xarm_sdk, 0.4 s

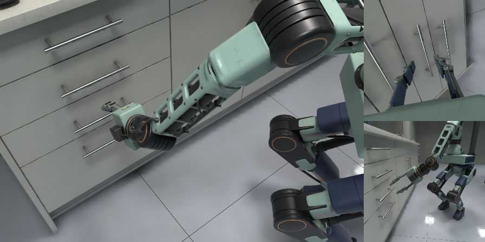R 690 31 568, 58 -58 -57, -40 41 -82, 58. Camera 416 642 1302, 9 -65 -76, -99 -13 0
arm.set_servo_cartesian([689.9, 31.5, 567.6, -125.0, 0.1, -135.5])
arm.set_gripper_position(355)

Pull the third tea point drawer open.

arm.set_servo_cartesian([714.0, 4.3, 538.3, -125.0, -0.1, -135.1])
arm.set_gripper_position(217)
